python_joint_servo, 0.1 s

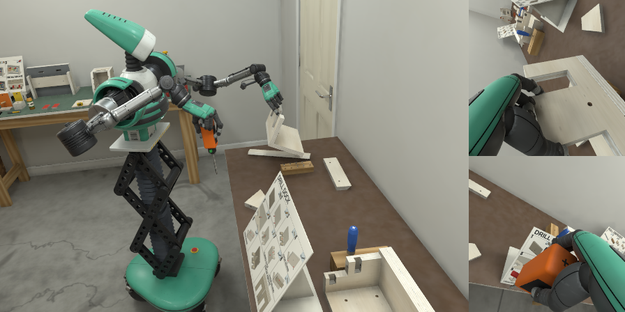R joints 112 95 -86 129 -100 76 -145, 400 -340 418, 9 -2 -100, 100 0 9, 36, tips 16 19 124, 24 69 125, 7 69 125, -10 43 56, -22 42 51. L joints 50 40 -33 89 72 -70 -65, 593 192 286, 50 7 -86, -15 99 0, 55, tips 16 1 125, 16 -93 125, 6 -45 63, -10 -43 56, -22 -42 51. Torso joints 397. Base. Camera 737 -1489 971, -19 86 -48, 98 17 -8
right.servo_j([1.947, 1.660, -1.507, 2.260, -1.753, 1.324, -2.524])
right.gripper.move(0.036)
right.move_thumb(0.016, 0.019, 0.124)
right.move_index(0.024, 0.069, 0.125)
right.move_middle(0.007, 0.069, 0.125)
right.move_ring(-0.010, 0.043, 0.056)
right.move_little(-0.022, 0.042, 0.051)
left.servo_j([0.868, 0.695, -0.574, 1.559, 1.265, -1.224, -1.132])
left.gripper.move(0.055)
left.move_thumb(0.016, 0.001, 0.125)
left.move_index(0.016, -0.093, 0.125)
left.move_middle(0.006, -0.045, 0.063)
left.move_ring(-0.010, -0.043, 0.056)
left.move_little(-0.022, -0.042, 0.051)
torso.move(0.397)
base.move(0.000, 0.000, 0.000)

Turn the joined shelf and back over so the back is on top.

right.servo_j([1.949, 1.665, -1.505, 2.259, -1.749, 1.324, -2.529])
right.gripper.move(0.021)
right.move_thumb(0.019, 0.056, 0.112)
right.move_index(0.022, 0.051, 0.120)
right.move_middle(0.005, 0.052, 0.118)
right.move_ring(-0.011, 0.042, 0.056)
left.servo_j([0.871, 0.697, -0.574, 1.568, 1.263, -1.228, -1.124])
left.gripper.move(0.040)
left.move_thumb(0.015, -0.037, 0.122)
left.move_index(0.018, -0.055, 0.121)
left.move_middle(0.006, -0.044, 0.063)
left.move_ring(-0.010, -0.044, 0.056)
left.move_little(-0.021, -0.042, 0.051)
base.move(-0.010, 0.030, -0.017)
